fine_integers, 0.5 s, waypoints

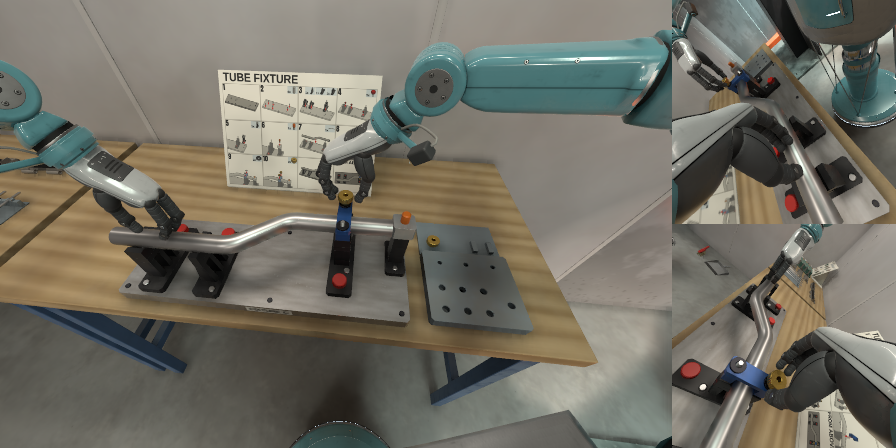R 496 -90 1029, 0 -1 -100, 44 90 -1, 33, tips 15 23 125, 21 71 126, 4 71 125. L 487 250 1009, 4 17 -99, 19 97 17, 30, tips 15 -24 125, 24 -69 125, 6 -69 125. Base. Camera 154 -13 1337, 66 -11 -74, -17 -99 0
49579,-8955,102862,7066,30608,-94,3295,1513,2273,12466,2140,7066,12576,404,7070,12505,48670,25018,100907,2972,30959,2676,3006,1539,-2426,12469,2375,-6942,12527,635,-6921,12484,0,0,0

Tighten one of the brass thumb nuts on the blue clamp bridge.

49697,-8953,102765,-8787,30200,-68,2240,1513,2874,12467,2140,6467,12576,404,6571,12605,48768,25072,100461,2863,31005,2627,3306,1535,-2406,12466,2370,-7361,12704,653,-6967,12539,12,84,-6
